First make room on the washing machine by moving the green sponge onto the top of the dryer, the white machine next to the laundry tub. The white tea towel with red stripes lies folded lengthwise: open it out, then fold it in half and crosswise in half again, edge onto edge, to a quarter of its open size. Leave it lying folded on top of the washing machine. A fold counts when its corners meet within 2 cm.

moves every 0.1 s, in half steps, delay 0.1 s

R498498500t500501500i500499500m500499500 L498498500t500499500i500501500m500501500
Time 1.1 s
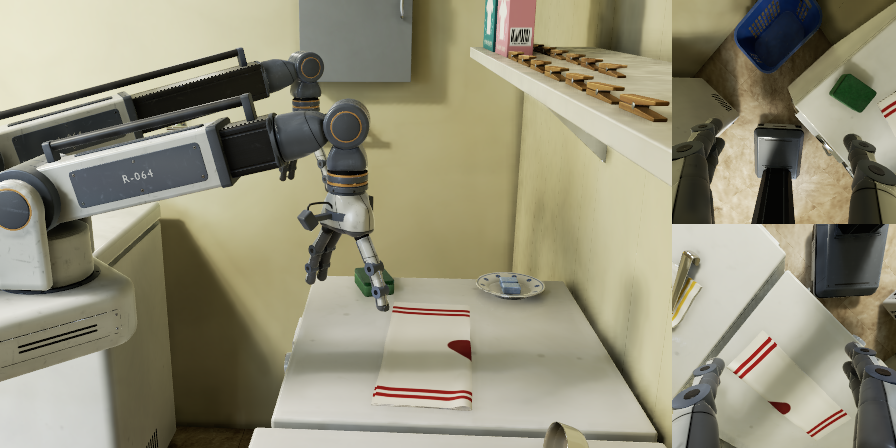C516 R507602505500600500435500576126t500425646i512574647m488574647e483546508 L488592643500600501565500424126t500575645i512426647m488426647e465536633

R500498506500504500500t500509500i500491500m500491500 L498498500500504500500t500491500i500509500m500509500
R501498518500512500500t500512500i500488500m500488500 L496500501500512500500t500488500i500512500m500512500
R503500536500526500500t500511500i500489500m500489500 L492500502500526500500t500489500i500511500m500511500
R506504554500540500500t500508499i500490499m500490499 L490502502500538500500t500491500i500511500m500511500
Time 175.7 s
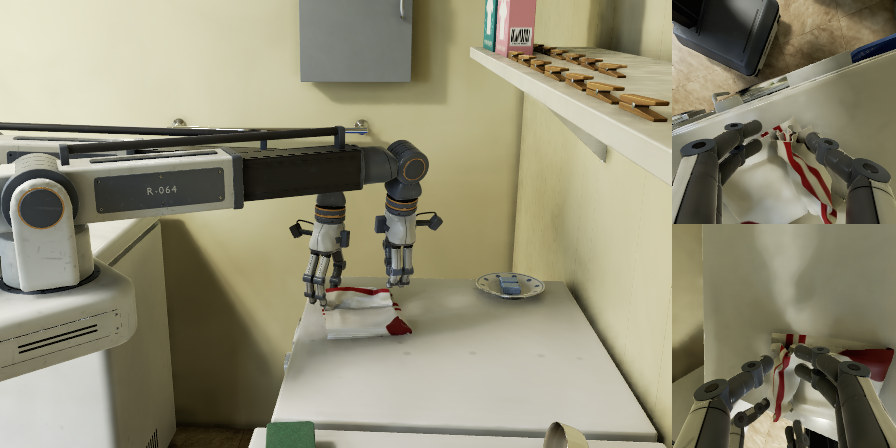C516 R532628587494597523521523405021t500480646i512519647m488519647e512568564 L499637587495600497546505589047t500533645i512468646m488468647e476575587

L498514500
L498508500
L498502499
hold
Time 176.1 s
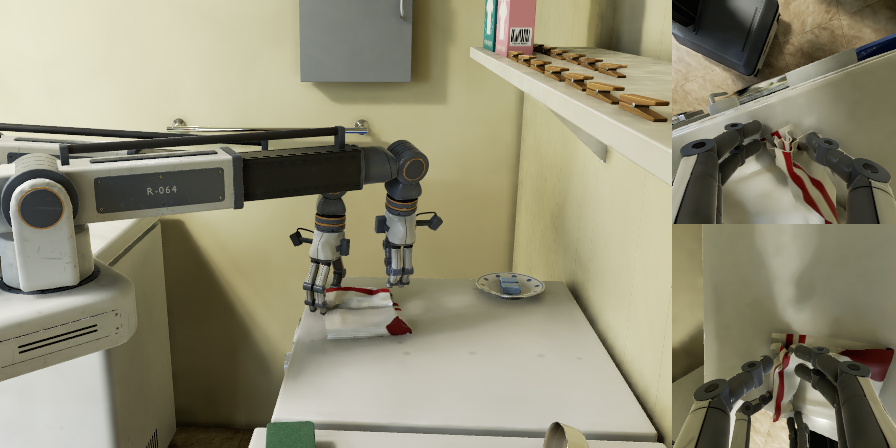C516 R532628587494597523521523405021t500480646i512519647m488519647e512568564 L499640587495600497546505589047t500532645i512468646m488468647e476578587

hold
L498502500
L498502499500498500500
L495502497500494500500t500497500i500503500m500503500
L491502498500488500500t500493499i500505499m500506499
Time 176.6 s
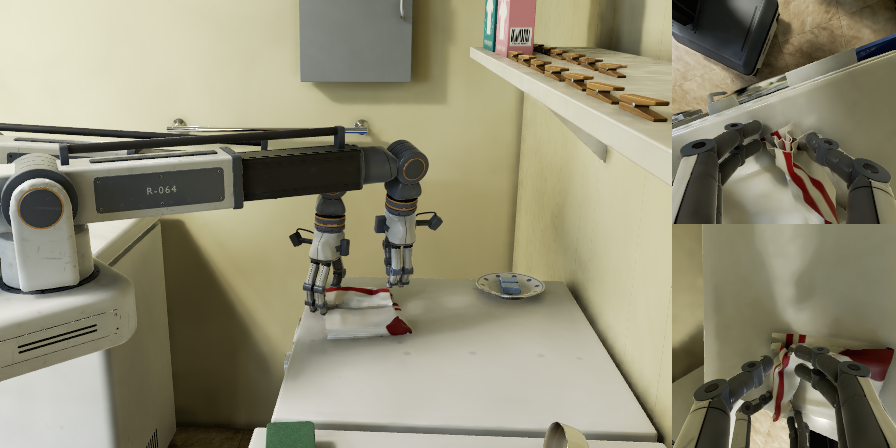C516 R532628587494597523521523405021t500480646i512519647m488519647e512568564 L499640587495600498544504589046t500532645i512469646m488469647e476578587

L491502496498484500500t500492499i500506499m500507499
L491500496498482500500t500493499i500506499m500506499
L491500496498482500500t500494499i500505499m500505499
L490500494500482500500t500495499i500505499m500505499
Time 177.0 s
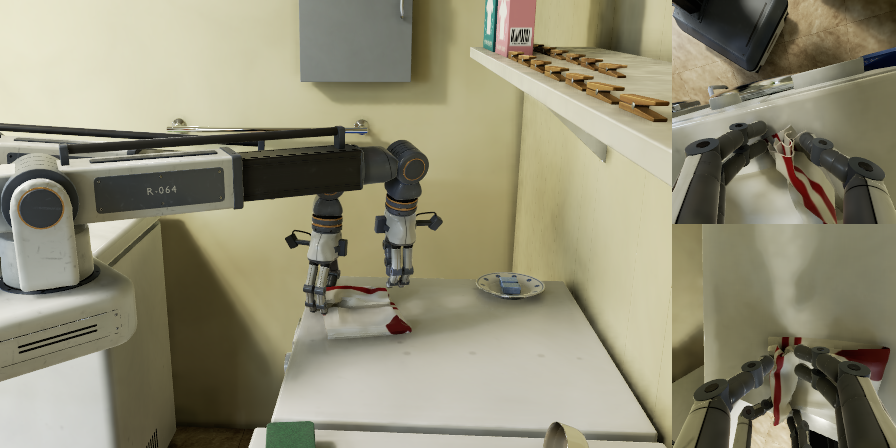C516 R532628587494597523521523405021t500480646i512519647m488519647e512568564 L497641586496600497535504594033t500525644i512475646m488475646e475578587

L492498494500482500500t500496500i500504500m500505500
L492498494500482500500t500497500i500504500m500504500
L495498497500488500500t500497500m500503500
Lt500499500
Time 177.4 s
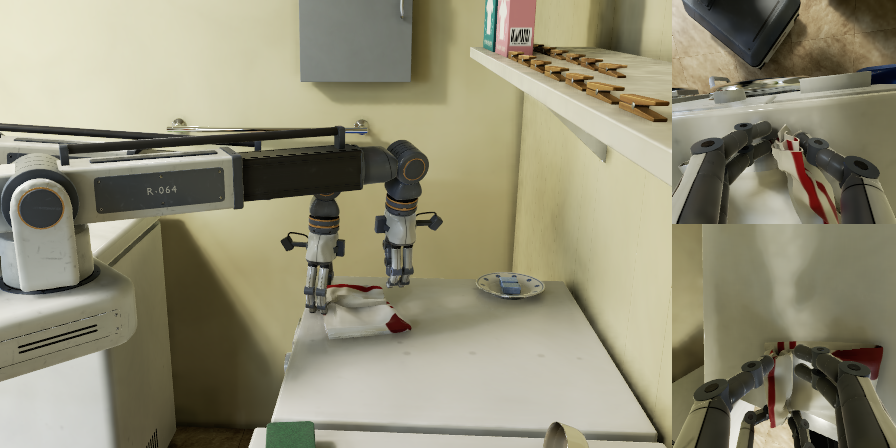C516 R532628587494597523521523405021t500480646i512519647m488519647e512568564 L496641585496600497522504597022t500519643i512480645m488480645e473578586

Lt500500501i500500501m500501500
Lt500502501
Lm500500501
Lt500502501
L498498500t500502501
L498494500t500503501i500498500m500498500
L498486500t500506501i500496500m500496500
L498476500t500507501i500495500m500494500
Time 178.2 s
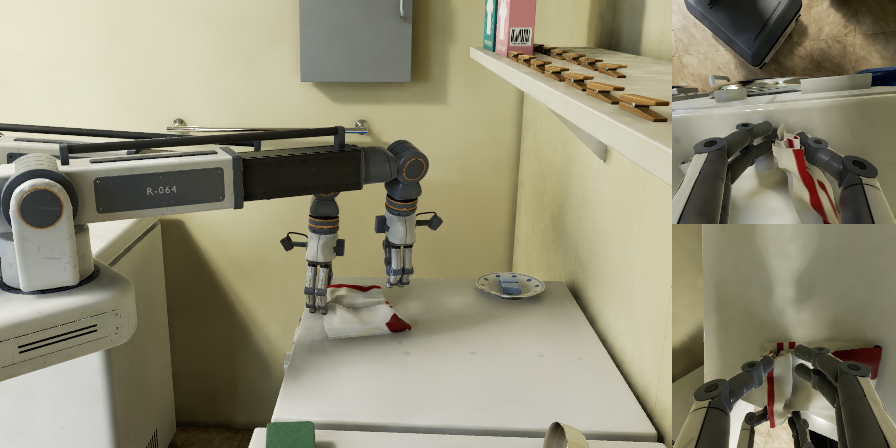C516 R532628587494597523521523405021t500480646i512519647m488519647e512568564 L496640585496600497522504597025t500521645i512479646m488479646e473577586

L498466500
L498460500
L502456500500498500500t500499500m500500501
L513460503501494498500t500496499i500503500m500503500
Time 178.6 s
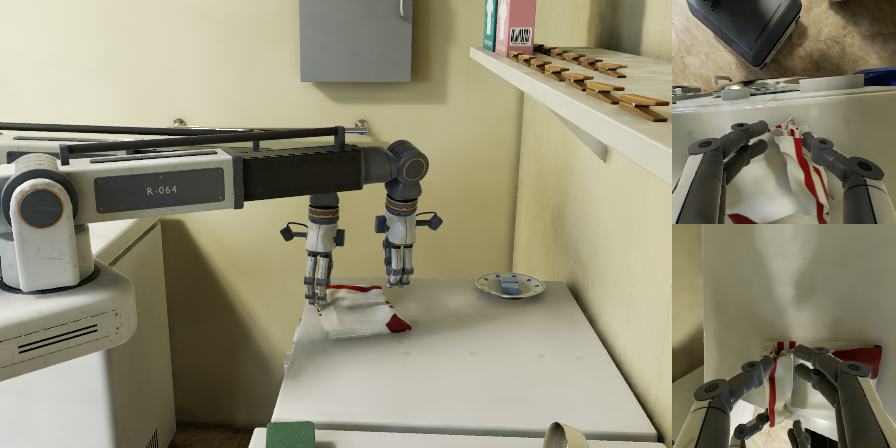C516 R532628587494597523521523405021t500480646i512519647m488519647e512568564 L496635585496600497522504597035t500527645i512475646m488475646e473573586

L522470505505490497500t500498500i500501500m500502500
L526480506505488495500t500497499i500502500m500503499
L522488505505490495500t500501501i500500501m500500499
L511494503503494497500m500499500
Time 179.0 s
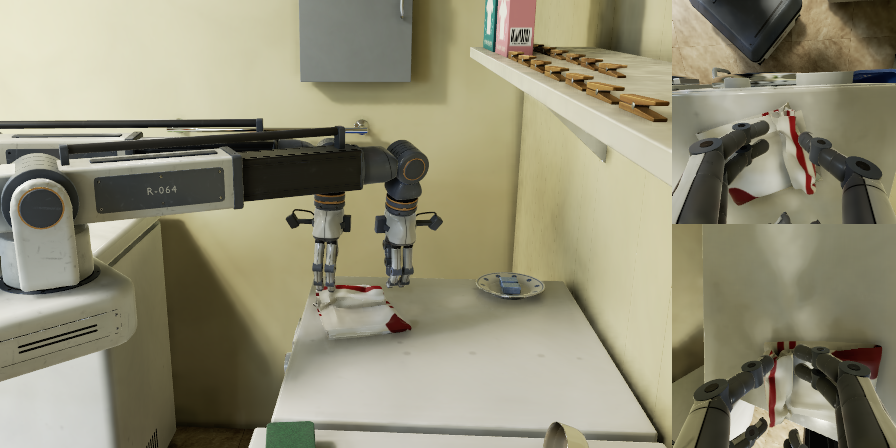C516 R532628587494597523521523405021t500480646i512519647m488519647e512568564 L500628586498600499516502599031t500524645i512476646m488476646e476568586

hold
Lm500499501
hold
R496496501t500496500i500503500m500504500 L498498500500498500500t500501500i500499500m500499500
R492496502502500500500t500492500i500508500m500508500 L496498501500494500500
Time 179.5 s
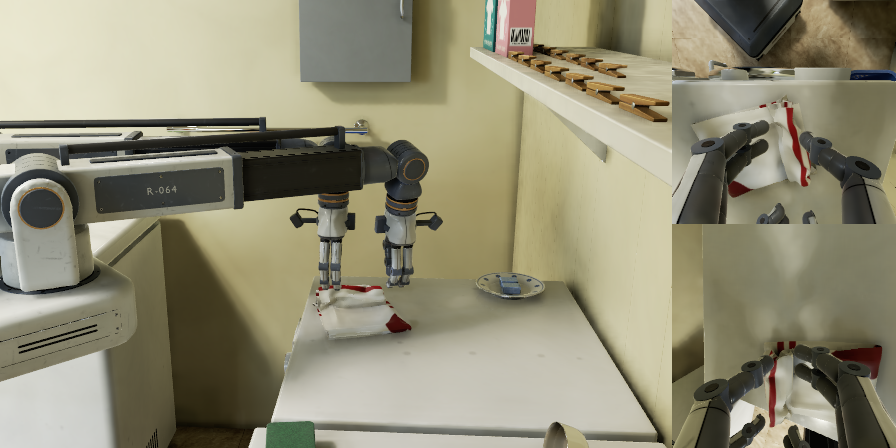C516 R532628587494597523521523405022t500480646i512519647m488519647e512568564 L502628587499600500513500599032t500525646i512476647m488475647e477567586

R486498503504500501500 L494500501500490500500
R479500505507502502500 L492502500500482500500
R473502509507502502500 L492502500500476500500
R471502509507500502500 L492502500500474500500
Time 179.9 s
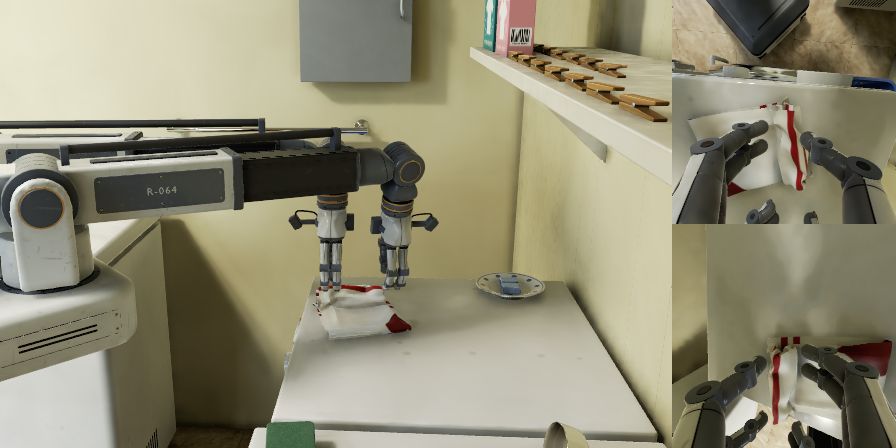C516 R529628588493596526520527406036t500473646i512526647m488526647e510568563 L501629587499600500503500600034t500526646i512475647m488475647e477568586

R471500509509500504500 L492502500500474500500
R473502507509502504500 L492504500500476500500
R475506506507502502500 L494506500500478500500
R483514504 L496514499500486500500
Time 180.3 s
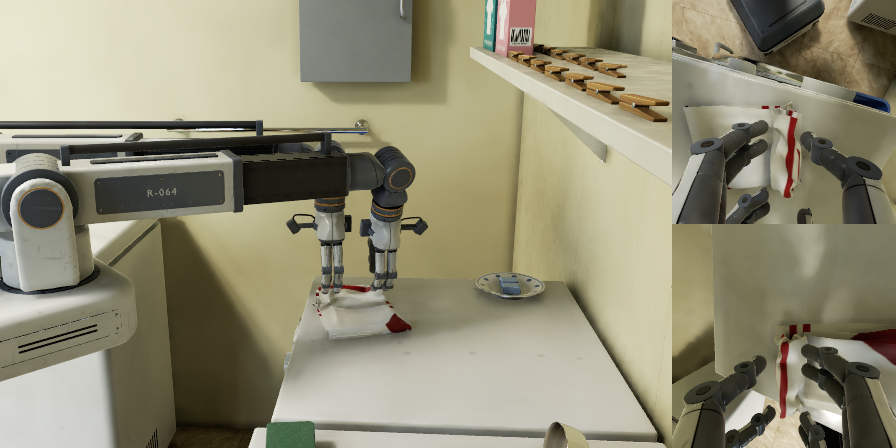C516 R523629590491595531518533407037t500472646i512527647m488527647e506570562 L500630587499600500485500599034t500526646i512475647m488475647e475569586

R490520502502500501500 L496522501500492500500
R496526501 L496528501
R498526500 L496530501
R498522500 L498524499
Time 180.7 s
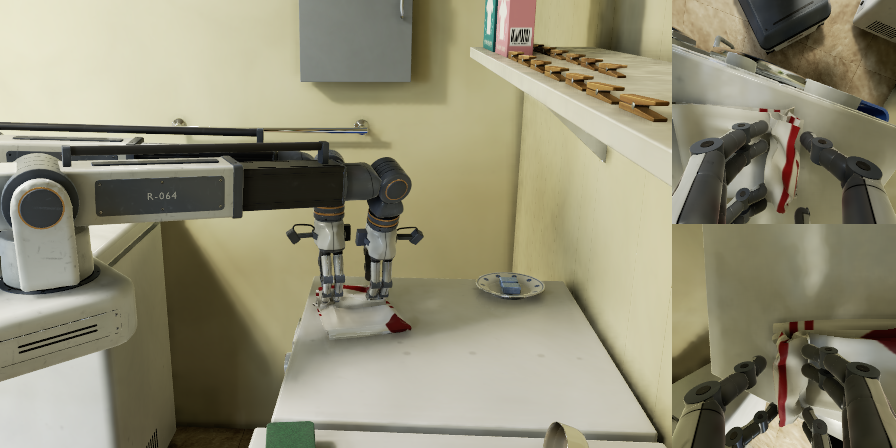C516 R522634590490594533518534408037t500472646i512527647m488527647e504574561 L500635587499600500480500598034t500526646i512475647m488475647e475573586

R498514500 L498516499
R498506500
L498500500
hold
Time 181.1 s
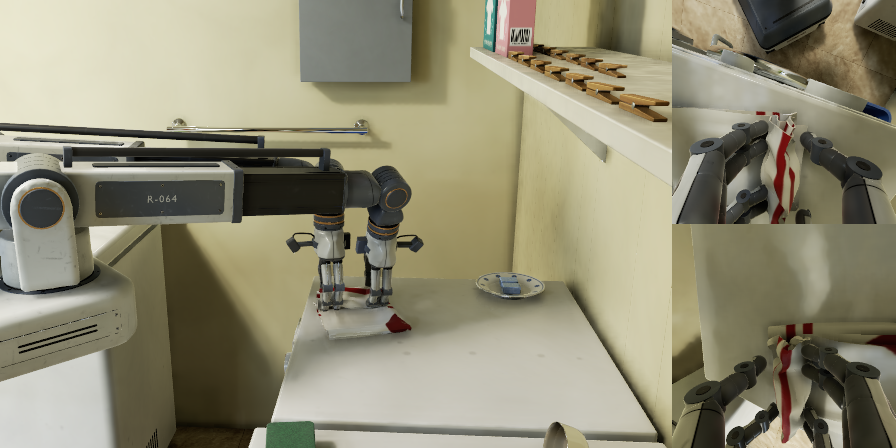C516 R522637590490594533518534408037t500472646i512527647m488527647e504578561 L500639587499600500480500598034t500526646i512475647m488475647e475576586

R498496499
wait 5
Rt500506500i500494500m500495500 Lt500494500i500506500m500505500
hold
Rt500506500i500494500m500495500 Lt500494500i500506500
Rt500506500i500494500m500495500 Lt500494500i500506500m500505500
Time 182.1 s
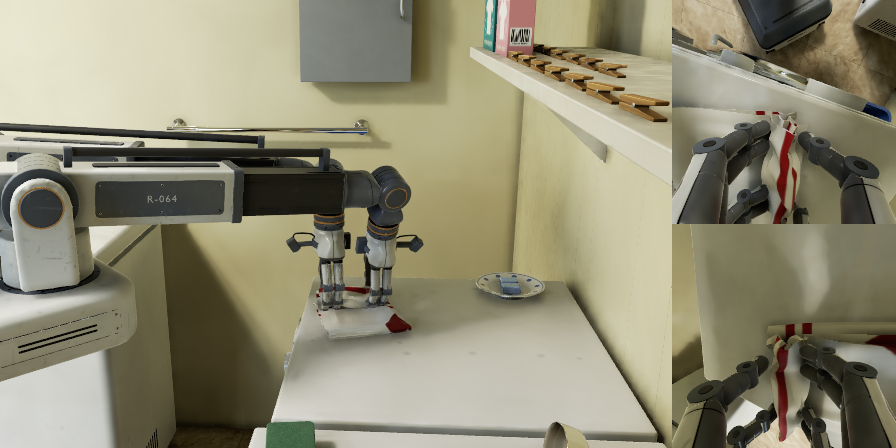C516 R522637590490594533518534408030t500476646i512523647m488524647e504578561 L500639587499600500480500598027t500522646i512479647m488478647e475576586

Rt500506500i500494500m500495500 Lt500494500i500506500m500505500
Rt500506500i500494500m500495500 Lt500494500i500506500m500505500
Rt500506500i500494500m500495500 Lt500494500i500506500m500505500
Rt500506500i500494500m500495500 Lt500494500i500506500m500505500
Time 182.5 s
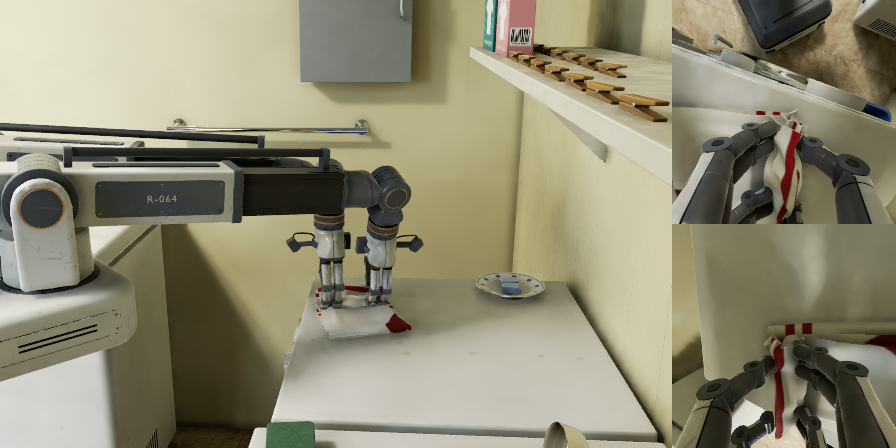C516 R522637590490594533518534408018t500483646i512517647m488518647e504578561 L500639587499600500480500598014t500516646i512485647m488483647e475576586

Rt500506500i500494500m500495500 Lt500494500i500506500m500505500
Rt500506500i500493500m500495500 Lt500494500i500507499m500505500
Rt500506500i500493500m500495500 Lt500494500i500507499m500505500
Rt500506500i500493499m500495500 Lt500494499i500507499m500505500
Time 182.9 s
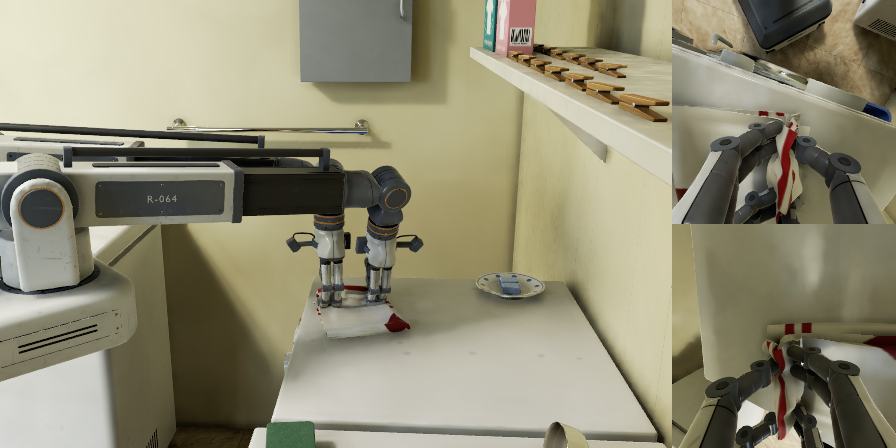C516 R522637590490594533518534408005t500490646i512510647m488513647e504578561 L500639587499600500480500598002t500509646i512491647m488488647e475576586

Rt500506500i500493499m500495500 Lt500493499i500507499m500506500
Rt500507499i500493499m500494500 Lt500498499i500503499m500506500
Rt500503499m500494500 Lm500507499
Ri500496498m500493499 Lm500508499
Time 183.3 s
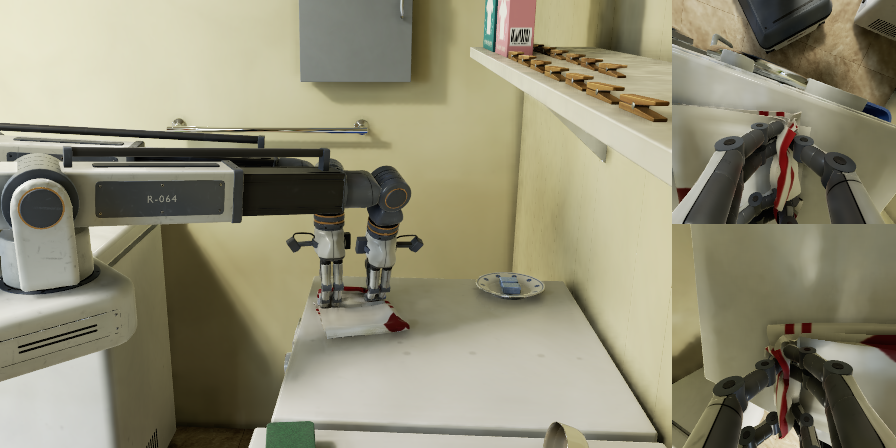C516 R522637590490594533518534408000t500493647i512507649m488509647e504578561 L500639587499600500480500598000t500508647i512492649m488491648e475576586

Rm500492499 Lt500493497i500507497m500505497
Rt500509497i500493497m500496498 Lt500489496i500509497m500506497
Rt500512495i500490496m500494496 Lt500486495i500510496m500507496
Rt500514494i500489496m500493496
hold
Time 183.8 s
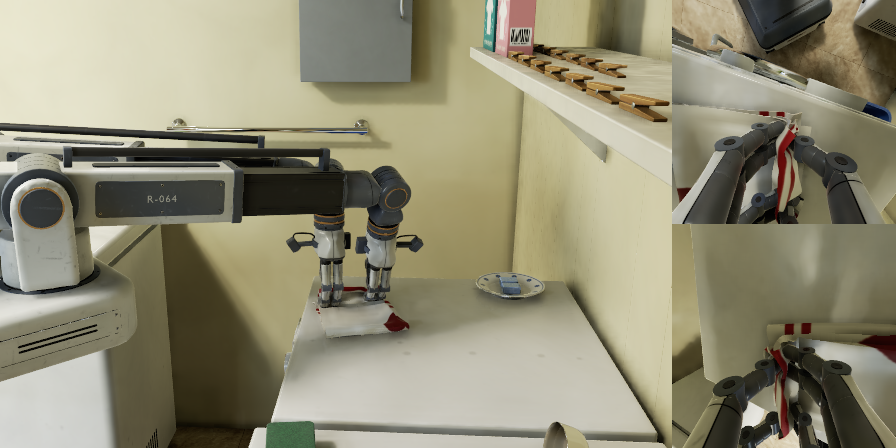C516 R522637590490594533518534408000t500493647i512506648m488507648e504578561 L500639587499600500480500598000t500508647i512492648m488493648e475576586

hold
Lt500488494
R500494498 L498494499
R499486496498502499500 L499486496500502498500
R500476494 L500472494497504497500
R500464492496504499500 L500458492493504498500
R502452485494504500500 L501446487491504498500
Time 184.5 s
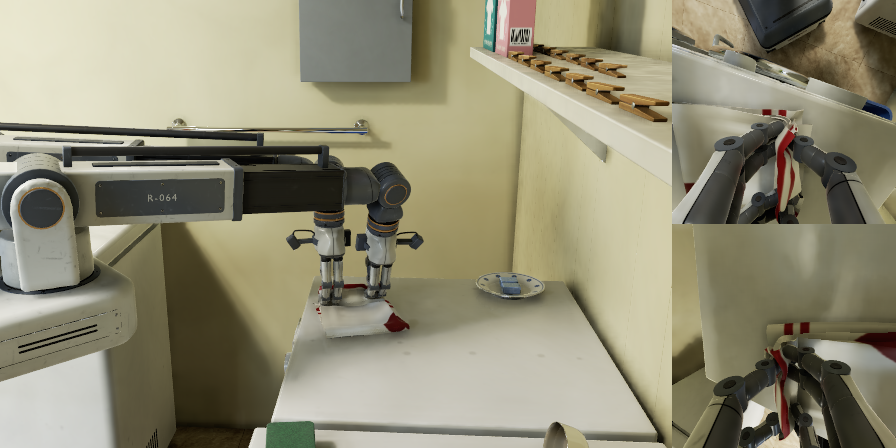C516 R522635590491594532517533407000t500493647i512506648m488506647e504575561 L500636586500600499481501598000t500508647i512492648m488492648e475574586

R502440477493506498500 L503436481493506498500
R502432468493506498500 L505430470493506498500
R504424460493506498500 L505424462492506500500
R505420455491506498500 L506420459492506500500
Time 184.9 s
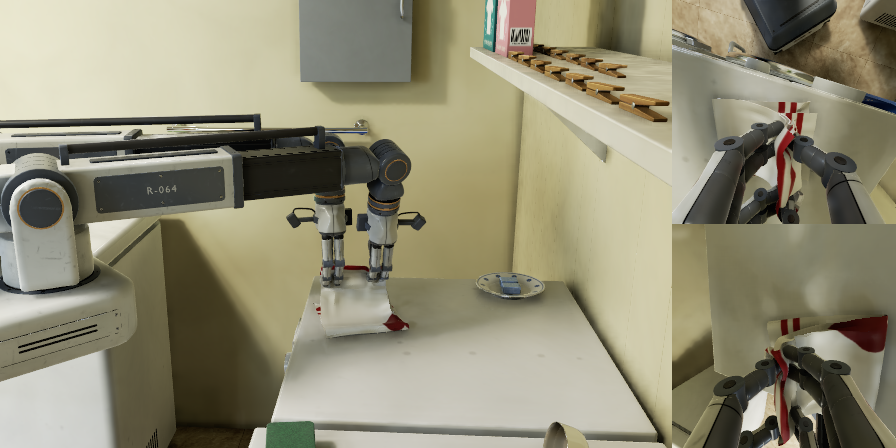C516 R523622584494596527514528405000t500493647i512506648m488506647e503562558 L501622581501600493485507599000t500508647i512492648m488493648e475561584

R506418451493506498500 L506418457491506498500
R504418450494506500500 L505418453491506498500
R503420448494504500500 L504418451493504498500
R504422443496504499500 L505420447493504498500
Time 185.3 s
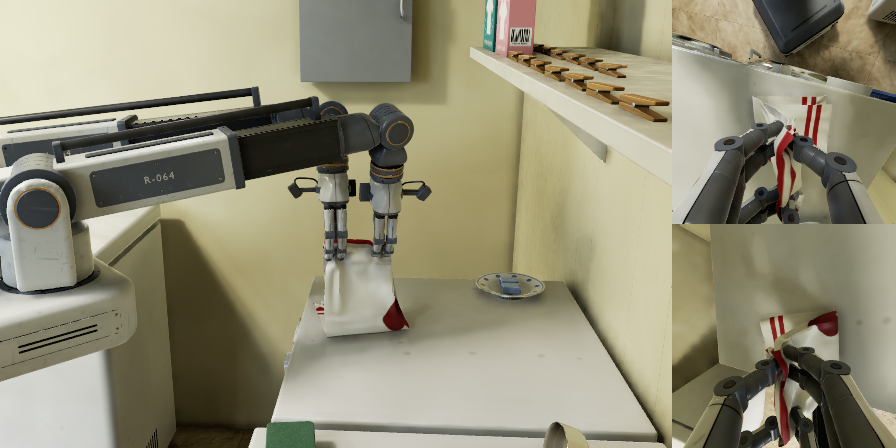C516 R525607575496597524510524403000t500493647i512506648m488506647e503551553 L503608573502599488489512599000t500508647i512492648m488493648e477551580

R505422437495504497500 L506422441495506497500
R503422431495504497500 L504424435495506497500
R503424429498504499500 L504424433495504495500
R503426429498504499500 L501424432495504495500
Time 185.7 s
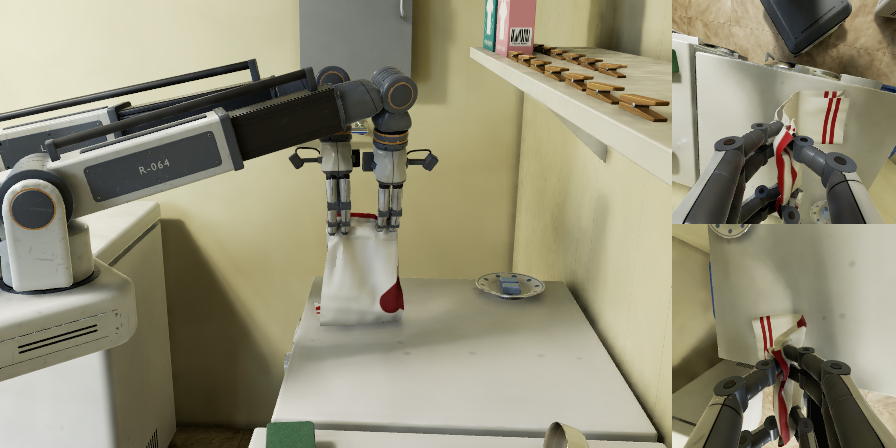C516 R526590560499598520507520402000t500493647i512506648m488506647e503534541 L505590559503599483494517598000t500508647i512492648m488493648e478534569

R503426429498504499500 L501426432495504495500
R503428429499504494500 L501430432494504493500
R502434427498502492500 L501434430493502489500
R500438426499502488500 L500440426493502487500
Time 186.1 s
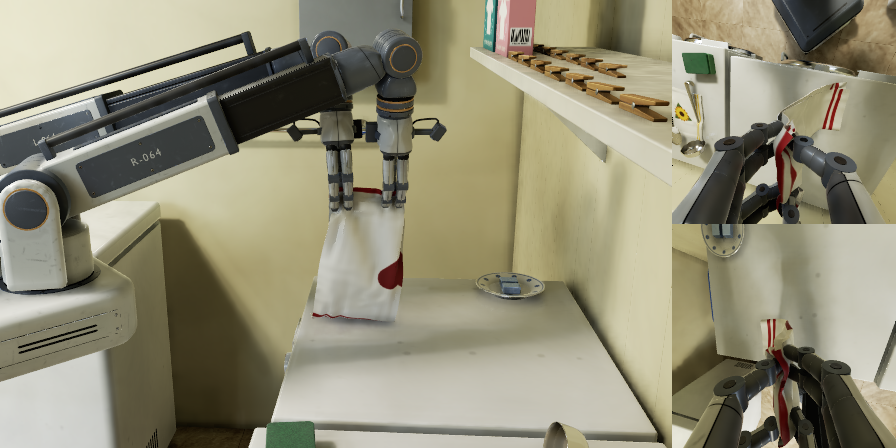C516 R527575545502598520505520402000t500493647i512506648m488506647e502522529 L506575544507598480497520598000t500508647i512492648m488493648e477522559

R498442426498502486500 L499442424492502485500
R497444424498500486500 L500444426492500484500
R498446426498500486500 L498446428492500484500
R499450430498500486500 L497450431492500485500
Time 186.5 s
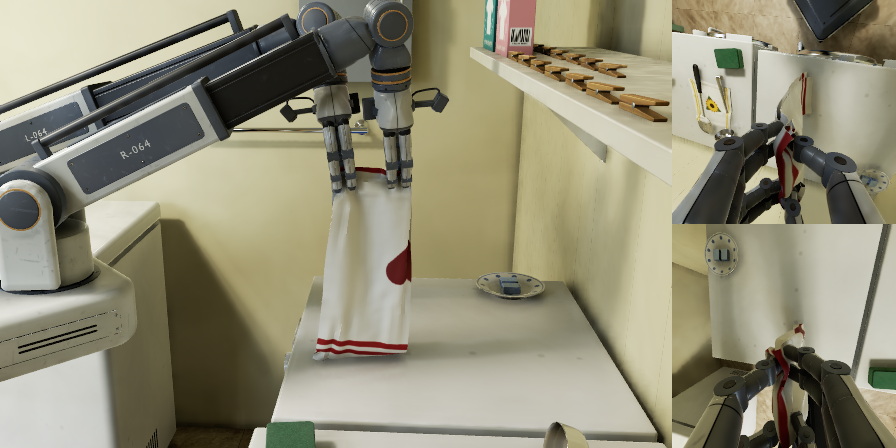C516 R528565531510598519506519402000t500493647i512506648m488506647e499516519 L507565530516596475500525597000t500508647i512492648m488493648e474516551

R500456434499500488500 L498454435492500485500
R499462440498500490500 L497462441492500485500
R499468449498500490500 L497468447492502485500
R498474459498500492500 L498476459493502487500
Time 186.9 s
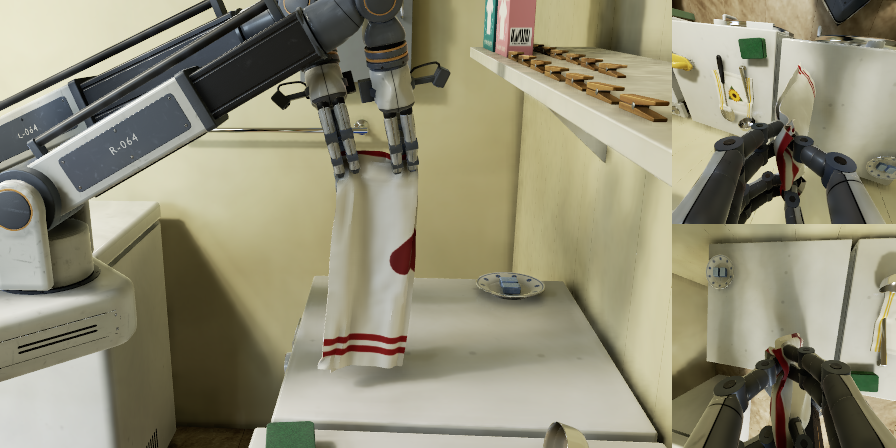C516 R528556516518597519507518402000t500493647i512506648m488506647e495509507 L507556516526592471503530595000t500508647i512492648m488493648e469510541

R499482471499500494500 L497482472494500491500
R498490484 L496488484
hold
R498496500
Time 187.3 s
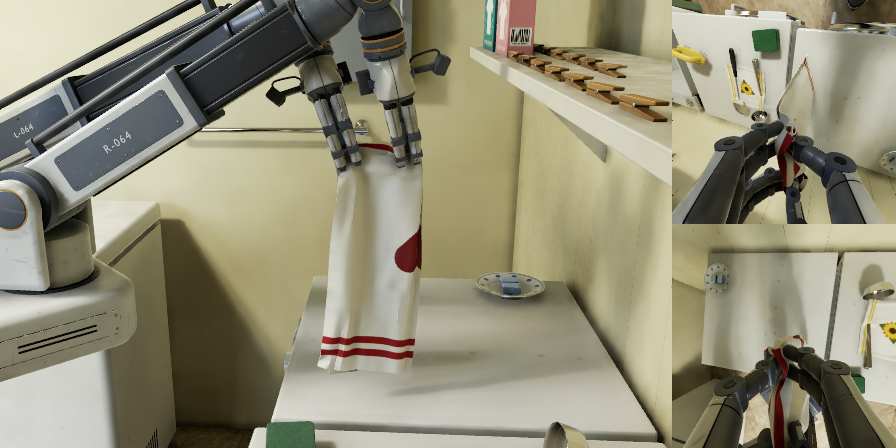C516 R529552510522596518508516402000t500493647i512506648m488506647e493506502 L507552509531589467505533594000t500508647i512492648m488493648e466508537

hold
hold
hold
hold
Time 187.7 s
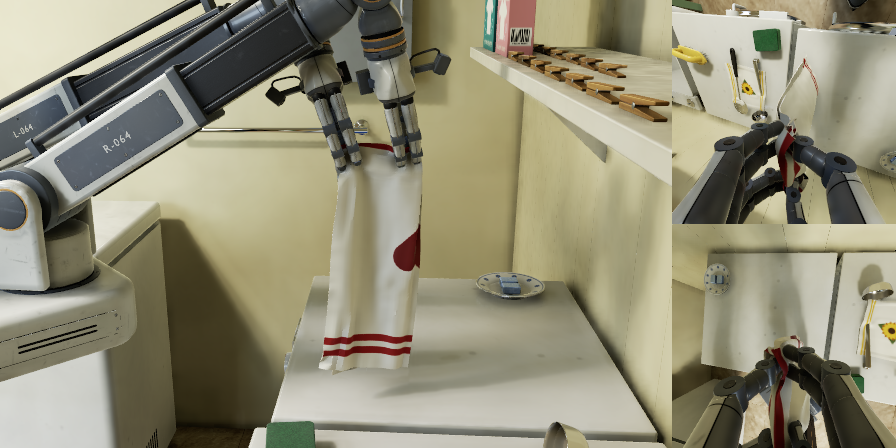C516 R529552509522596518508516402000t500493647i512506648m488506647e493506502 L507552509531589467505533594000t500508647i512492648m488493648e466508537

hold
hold
hold
hold
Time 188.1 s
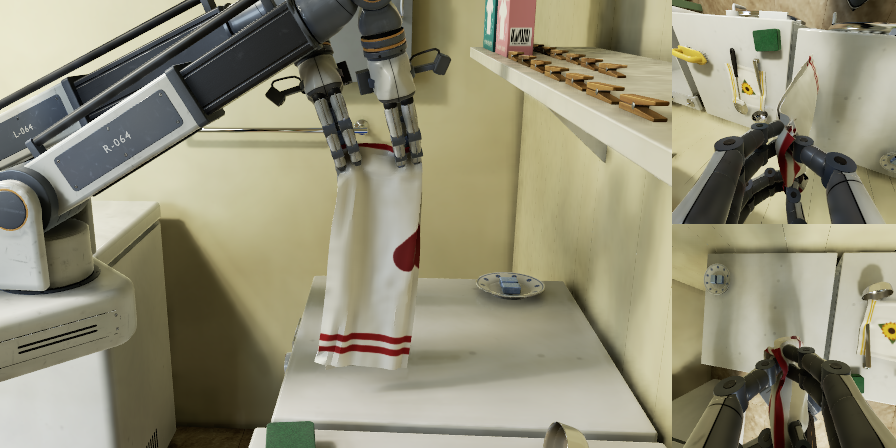C516 R529552509522596518508516402000t500493647i512506648m488506647e493506502 L507552509531589467505533594000t500508647i512492648m488493648e466508537

hold
hold
hold
hold
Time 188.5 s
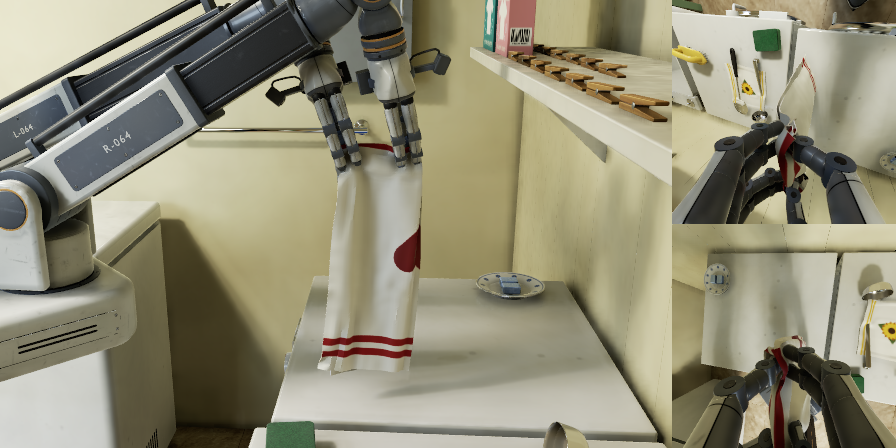C516 R529552509522596518508516402000t500493647i512506648m488506647e493506502 L507552509531589467505533594000t500508647i512492648m488493648e466508537

hold
hold
hold
hold
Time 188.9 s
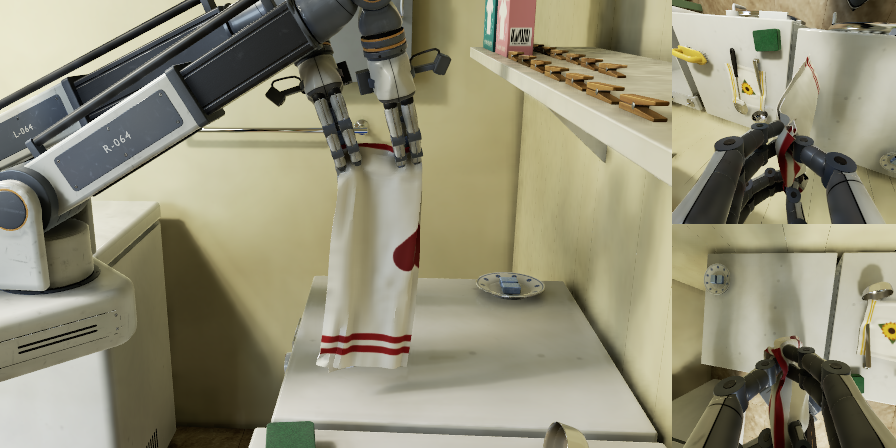C516 R529552509522596518508516402000t500493647i512506648m488506647e493506502 L507552509531589467505533594000t500508647i512492648m488493648e466508537

hold
hold
hold
hold
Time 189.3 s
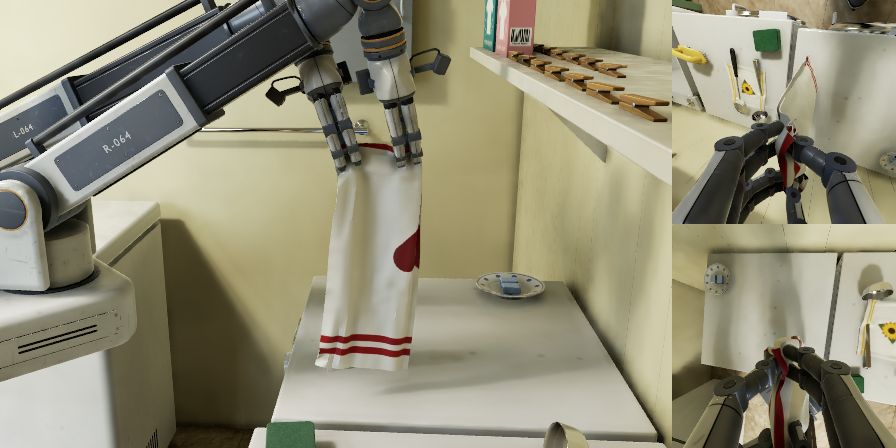C516 R529552509522596518508516402000t500493647i512506648m488506647e493506502 L507552509531589467505533594000t500508647i512492648m488493648e466508537

hold
hold
hold
hold
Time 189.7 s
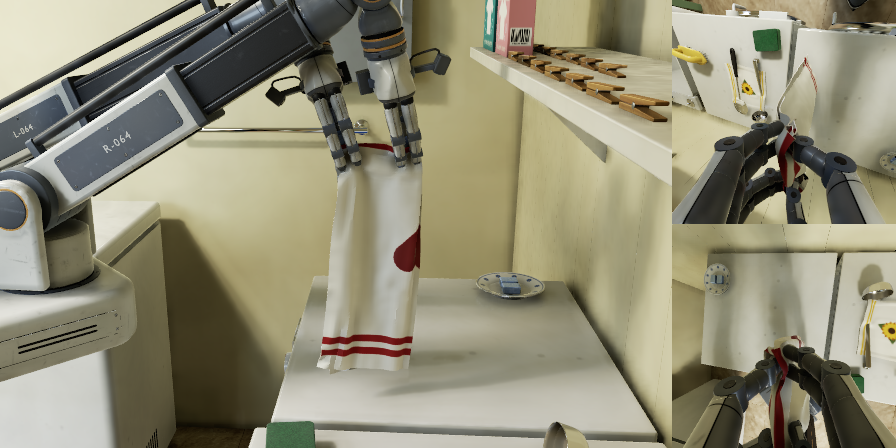C516 R529552509522596518508516402000t500493647i512506648m488506647e493506502 L507552509531589467505533594000t500508647i512492648m488493648e466508537

hold
hold
hold
hold
